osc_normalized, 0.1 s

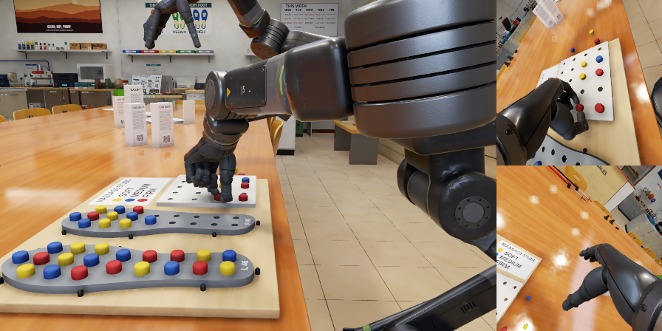R 582 -117 323, 0 0 -100, 100 0 0, 96, tips 15 -12 123, 21 106 124, 4 106 125, -13 107 122, -28 104 102. L 440 142 18, 0 0 -100, -50 86 0, 8, tips 18 -30 106, 18 -64 108, 6 -43 72, -10 -40 62, -22 -39 57. Camera 346 770 230, 6 -97 -22, -100 -6 1

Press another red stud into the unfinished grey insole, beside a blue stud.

[0.000, 0.000, 0.000, 0.000, 0.000, 0.000, -1.00, 0.000, 0.000, 0.000, 0.000, 0.000, 0.000, 0.000, 0.000, 0.000, 0.000, 0.000, 0.000, 0.000, 0.000, 0.000, 0.000, 0.000, 0.000, 0.000, 0.000, 0.000, 0.84, -0.003, -0.008, -0.002, 0.002, 0.009, 0.000, 0.000, 0.000, 0.000, -0.001, -0.001, 0.008, 0.002, 0.001, 0.008]
